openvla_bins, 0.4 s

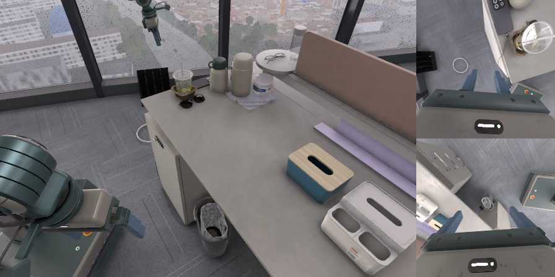R -175 161 441, 19 58 79, -98 8 18, 110. L -247 -488 1268, 17 68 72, 11 71 -70, 40. Camera 1503, -1 -72 -69

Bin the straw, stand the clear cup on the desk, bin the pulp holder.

128 128 128 128 128 128 255 170 164 75 130 114 91 92
